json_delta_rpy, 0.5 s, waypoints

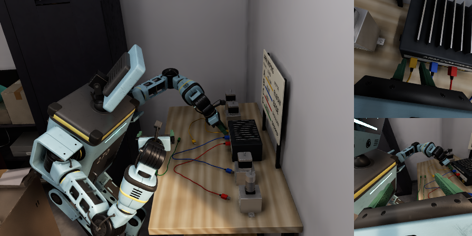R 415 -67 313, -41 89 -19, 91 41 -5, 110. L 543 427 61, 52 19 -83, 35 -94 0, 34. Base. Camera 950 -966 938, -39 79 -48, 91 40 -8

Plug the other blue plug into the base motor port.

{"right": {"position": {"x": -0.1, "y": 0.0, "z": 0.1}, "rotation": {"roll": 0.0, "pitch": -0.1, "yaw": 0.0}}, "left": {"position": {"x": -7.1, "y": -68.6, "z": 33.4}, "rotation": {"roll": 0.5, "pitch": -0.9, "yaw": -11.2}, "grip": 0.57}, "base": {"forward": 0.1, "left": 0.0, "turn_left": 0.0}}
